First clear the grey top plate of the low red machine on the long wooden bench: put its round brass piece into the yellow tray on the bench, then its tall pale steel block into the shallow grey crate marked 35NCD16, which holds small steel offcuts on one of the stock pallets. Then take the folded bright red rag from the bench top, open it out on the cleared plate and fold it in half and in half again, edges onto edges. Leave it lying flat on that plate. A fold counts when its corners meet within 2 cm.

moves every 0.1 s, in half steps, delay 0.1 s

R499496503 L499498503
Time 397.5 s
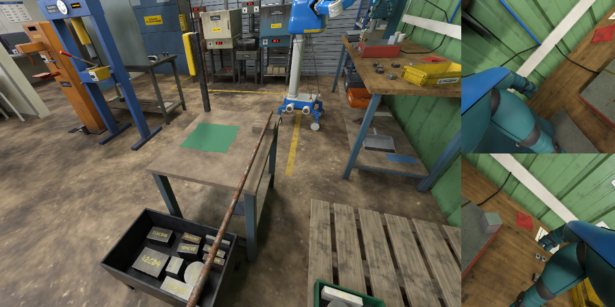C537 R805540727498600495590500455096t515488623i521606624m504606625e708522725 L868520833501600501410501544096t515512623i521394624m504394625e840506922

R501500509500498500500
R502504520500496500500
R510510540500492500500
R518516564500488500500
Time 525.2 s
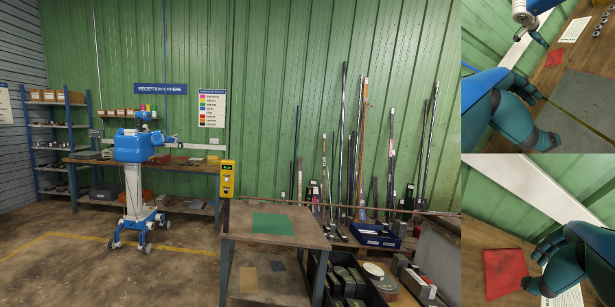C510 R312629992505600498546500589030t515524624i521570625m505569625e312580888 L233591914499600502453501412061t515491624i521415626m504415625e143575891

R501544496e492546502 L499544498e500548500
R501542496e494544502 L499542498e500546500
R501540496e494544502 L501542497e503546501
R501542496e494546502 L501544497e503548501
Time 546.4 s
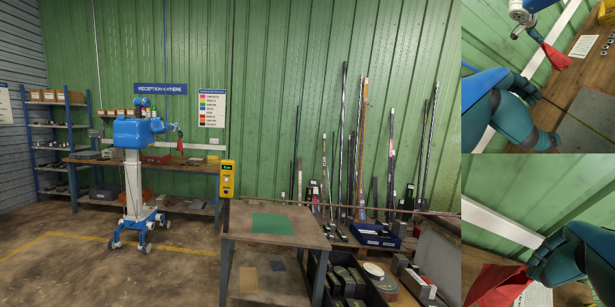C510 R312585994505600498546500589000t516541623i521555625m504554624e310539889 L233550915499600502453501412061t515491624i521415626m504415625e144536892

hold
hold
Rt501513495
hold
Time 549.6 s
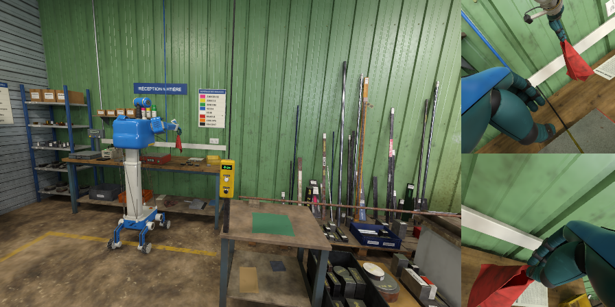C510 R308572988505600498552499586000t516541623i521555625m504553624e316535888 L237559919524596515484519403034t515477624i521429625m504428625e142548889

R489468480500504500500 L511524507508478479500
R486470477500506500500 L513524506508478479500
R484474476498508501500 L513524508508478480500
R483478474498510501500 L513522506508478480500
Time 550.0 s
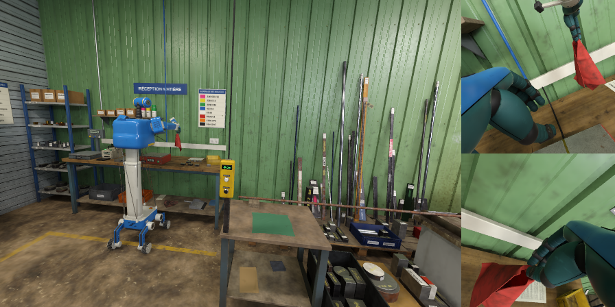C510 R305566984505600498555499584000t516541623i521555625m504553624e318534888 L239565921535590524502525403035t515478625i521428625m504428625e143557887

R483480472500512500500 L511524507508476479500
R482484470500514500500 L511524507508478479500
R481486468500516500500 L513524506508478479500
R479488467500516500500e498490501 L513524506506478481500e522538489
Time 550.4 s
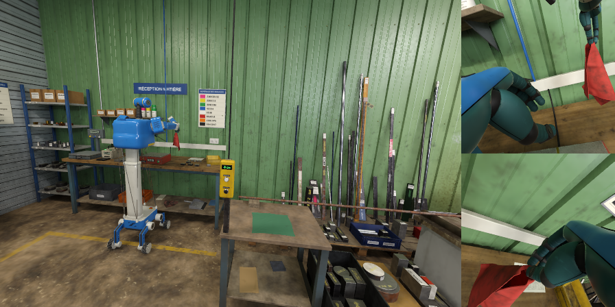C510 R301563979504600497562500579000t516541623i521555625m504553624e319533887 L241570923543583535521528407035t515478625i521428625m504428625e147566885

R479492467500514500500 L513524506506478481500
R478492465498514501500e500486500 L513524506508478479500
R480494464498514501500e500484500 L513526506508478479500
R480490464500516500500e500478500 L513524508508478479500
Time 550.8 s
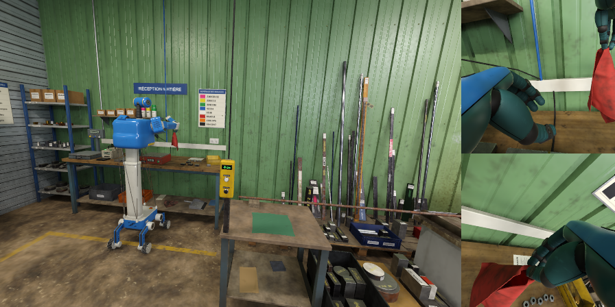C510 R296562972504600497570500572000t515541623i521555625m504553624e320531887 L243575925549574546540528413035t515478625i521428625m504428625e151574883

R478492465500516500500e498478501 L513524506508476479500e529538486
R478492465498516501500 L513524506508476480500
R478492465498514501500e492484502 L515524506508478480500
R479494467500514500500e492480502 L515526506508478479500
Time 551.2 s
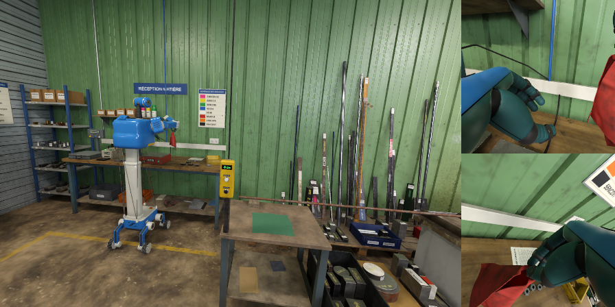C510 R292561965504600496577500563000t515541623i521555625m504553624e320527887 L246581927550564558557526422035t515478625i521428625m504428625e157582880

R479492467500514500500e494474500 L513524506508478479500
R479492467500516500500e490474501 L513526508508478479500
R478492465500516500500e490474501 L513524508508478479500
R478490465498514501500e488472502 L515524508508478479500
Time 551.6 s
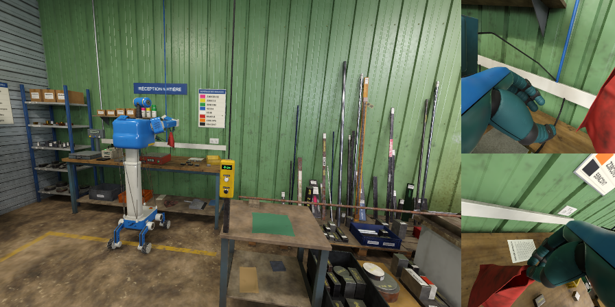C510 R287560958503600496584499555000t515541623i521555625m504553624e319523887 L249586929549553569572520433035t515478625i521428625m504428625e164590876

R479492467498514501500e487474500 L515524506508478480500e545538471
R485492473500512500500 L515524506506478481500e550548461
R490494482500508500500e491484499 L513522506506480481500e550546454
R494496489 L512518505505484484500e542536461
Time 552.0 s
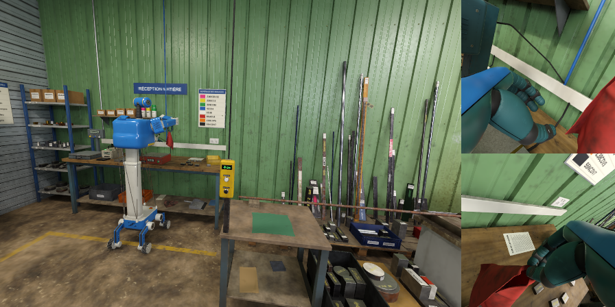C510 R283559952503600496588499547000t515541623i521554625m504553624e318518887 L251592931545543578583511446035t515478625i521428625m504428625e173597871

L508510504505490490500
L503504501503494495500e517510486
hold
hold
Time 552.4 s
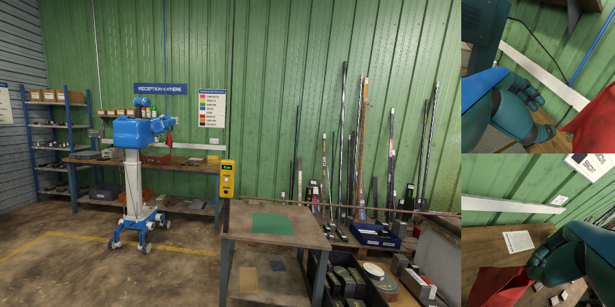C510 R283559952503600495589500546000t515541623i521554625m504553624e317516886 L253594932542538582587507452035t515478625i521428625m504428625e179602865

hold
hold
hold
R499498498
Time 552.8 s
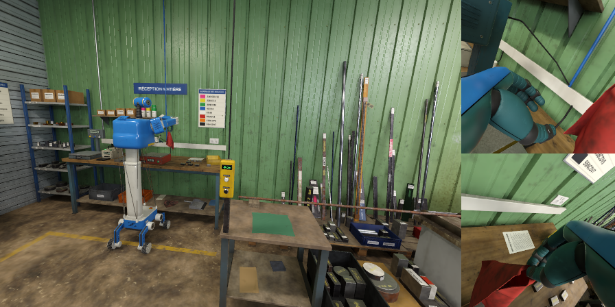C510 R283559952503600495589500547000t515541623i521554625m504553624e318516886 L253594932542538582587507452035t515478625i521428625m504428625e179603864

hold
R497498499
hold
hold
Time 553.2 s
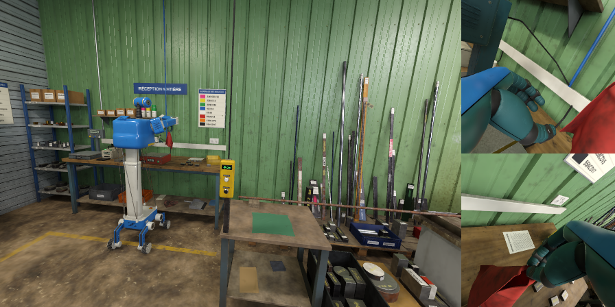C510 R283559952503600495588500547000t515541623i521554625m504553624e317516887 L253594932542538582587507452035t515478625i521428625m504428625e179603864

hold
hold
hold
hold
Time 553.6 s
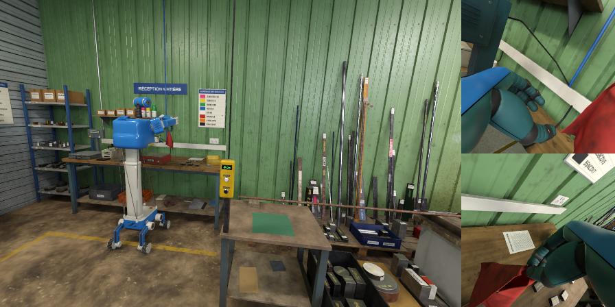C510 R283559952503600495588500547000t515541623i521554625m504553624e317516887 L253594932542538582587507452035t515478625i521428625m504428625e179603864

hold
B493502500
B480507500
B465513499
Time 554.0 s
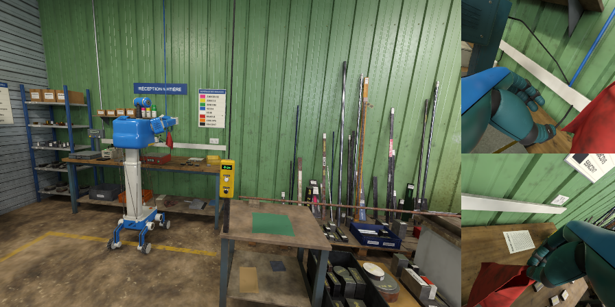C510 R282560951502600495588500547000t515541623i521554625m504553624e317516886 L252595931542539582587507452035t515478625i521428625m504428625e179602863

B456517499
B452519499
B455517500
B464513500
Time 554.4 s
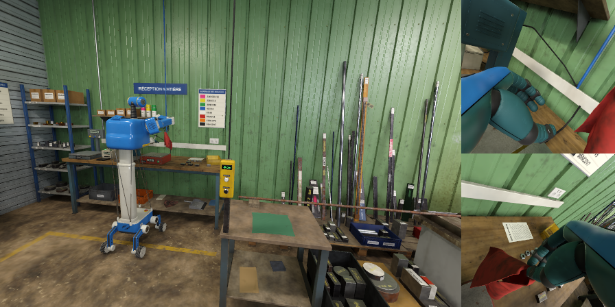C510 R273559932503600496589500546000t515541623i521554625m504553624e309516870 L243594911542538582587507452035t515478625i521428625m504428625e170603848

B480507500
hold
hold
hold
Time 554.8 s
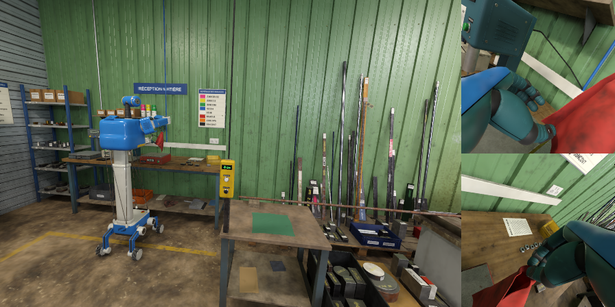C510 R268559925503600495589499546000t515541623i521554625m504553624e303517860 L238594905542538582587507452035t515478625i521428625m504428625e165602838

hold
hold
hold
hold
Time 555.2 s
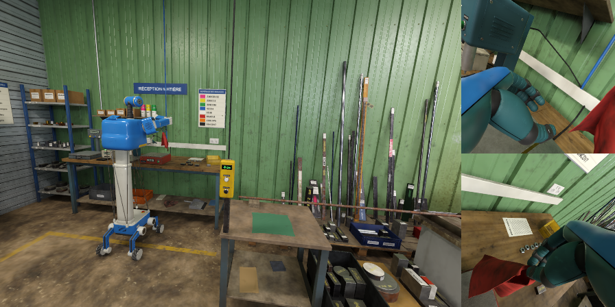C510 R270559926502600495589500546000t515541623i521554625m504553624e304516861 L240594906542538582587507452035t515478625i521428625m504428625e166603839

hold
hold
hold
hold
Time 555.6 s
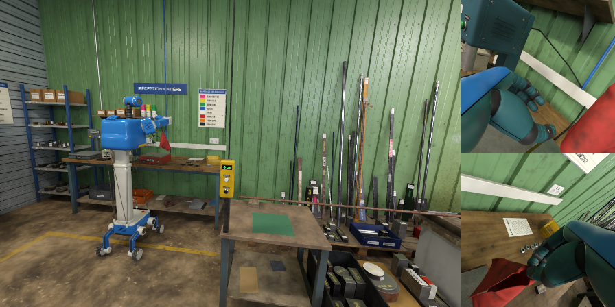C510 R269559926503600495589500546000t515541623i521554625m504553624e304516861 L239594906542538582587507452035t515478625i521428625m504428625e166603838

hold
hold
hold
hold
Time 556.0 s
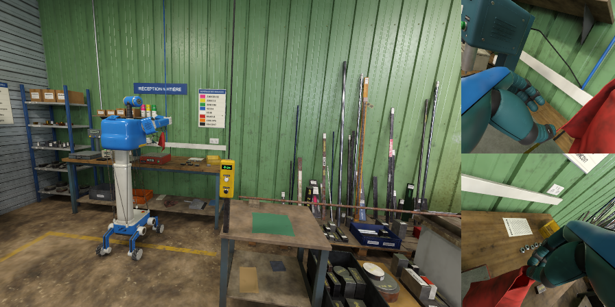C510 R269559926503600495589500546000t515541623i521554625m504553624e304516861 L239594905542538582587507452035t515478625i521428625m504428625e166602839

hold
hold
hold
hold
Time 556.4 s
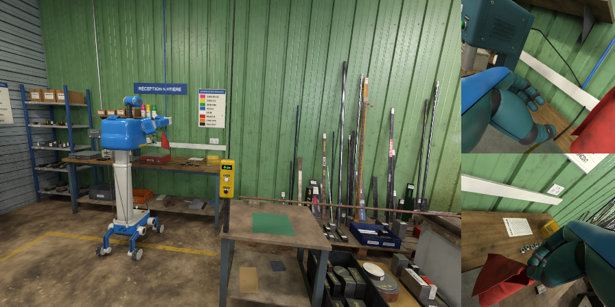C510 R269559926503600495589500546000t515541623i521554625m504553624e304516861 L239594906542538582587507452035t515478625i521428625m504428625e166603839

R499496496
hold
hold
hold
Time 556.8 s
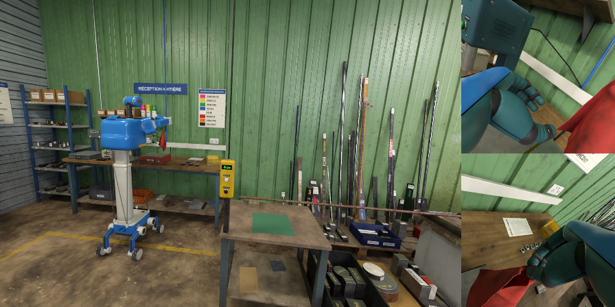C510 R269559926503600495589500546000t515541623i521554625m504553624e304516861 L239594906542538582587507452035t515478625i521428625m504428625e166603839

hold
hold
hold
hold
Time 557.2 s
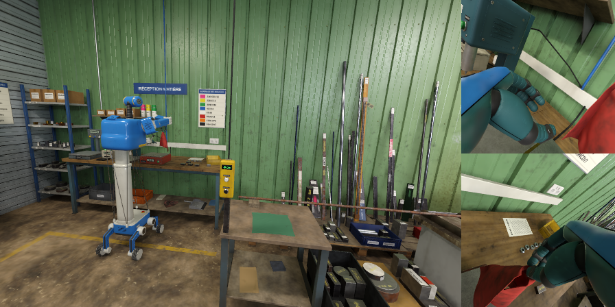C510 R269559926503600495589500546000t515541623i521554625m504553624e304516861 L239594906542538582587507452035t515478625i521428625m504428625e166603839

hold
hold
hold
hold
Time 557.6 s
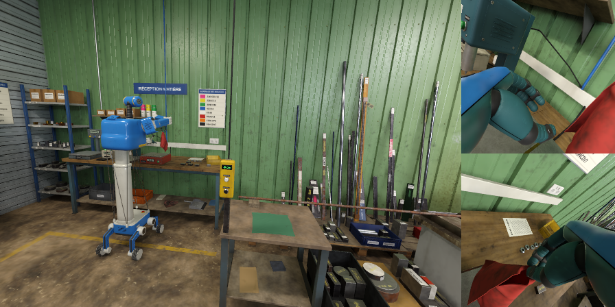C510 R269559926503600495589500546000t515541623i521554625m504553624e304516861 L239594906542538582587507452035t515478625i521428625m504428625e166603839

hold
hold
hold
hold
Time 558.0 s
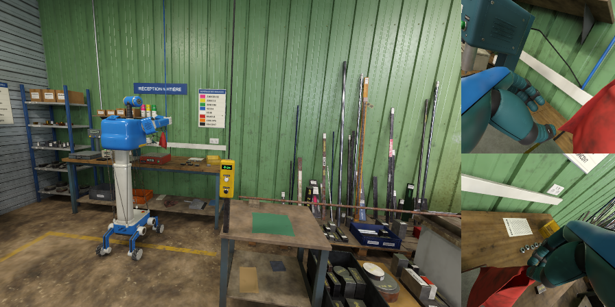C510 R269559926503600495589500546000t515541623i521554625m504553624e304516861 L239594906542538582587507452035t515478625i521428625m504428625e166603839

hold
hold
hold
hold
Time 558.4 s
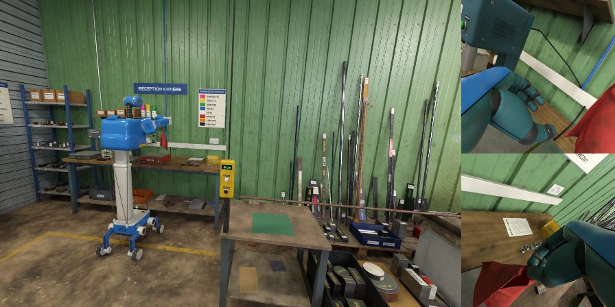C510 R269559926503600495589500546000t515541623i521554625m504553624e304516861 L239594906542538582587507452035t515478625i521428625m504428625e166603839

hold
hold
hold
hold
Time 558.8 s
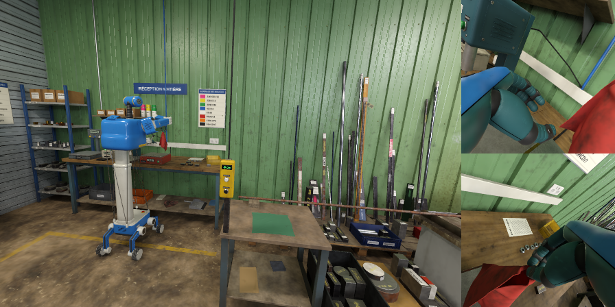C510 R269559926503600495589500546000t515541623i521554625m504553624e304516861 L239594906542538582587507452035t515478625i521428625m504428625e166603839

hold
hold
hold
hold
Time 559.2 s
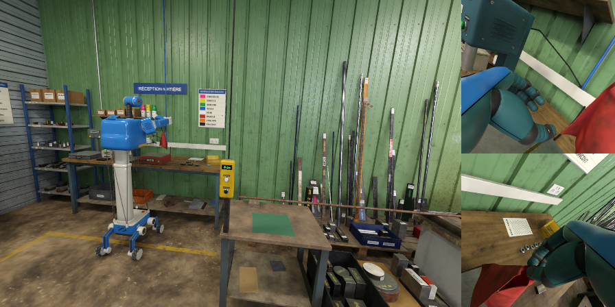C510 R269559926503600495589500546000t515541623i521554625m504553624e304516861 L239594906542538582587507452035t515478625i521428625m504428625e166603839

hold
hold
hold
hold
